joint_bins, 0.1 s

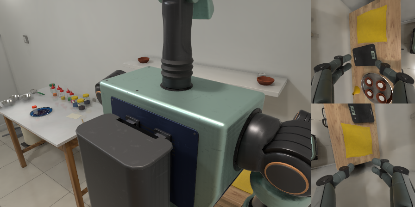R joints 12 -9 124 6 -107 -1, 522 -153 290, 49 25 -84, 87 0 50, 41, tips 0 -30 146, 12 29 146, -12 28 147. L joints 16 -5 121 8 -108 1, 541 175 299, 49 -21 -85, -87 0 -50, 56, tips 0 37 145, 12 -35 147, -12 -35 147. Torso joints 835. Base. Camera -309 -274 834, 66 62 -43, 67 -74 -2

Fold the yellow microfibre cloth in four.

129 128 128 128 127 128 84 128 128 128 128 128 128 128 128 128 128 128 128 128 128 128 113 128 128 128 128 128 128 128 128 128 120 128 128 128
